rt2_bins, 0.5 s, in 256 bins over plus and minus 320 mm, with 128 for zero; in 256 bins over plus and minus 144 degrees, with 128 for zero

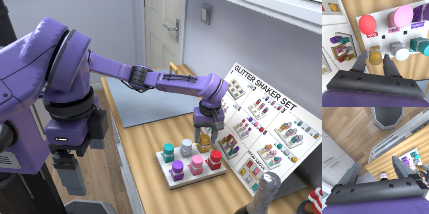R 334 -261 323, 0 0 -100, 0 100 0, 94. L 594 85 80, 0 0 -100, -100 -4 0, 48. Base. Camera 490 -527 654, -7 81 -59, 100 9 1

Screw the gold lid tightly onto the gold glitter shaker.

0 128 128 128 128 128 128 0 128 128 129 128 128 172 126 128 128 128
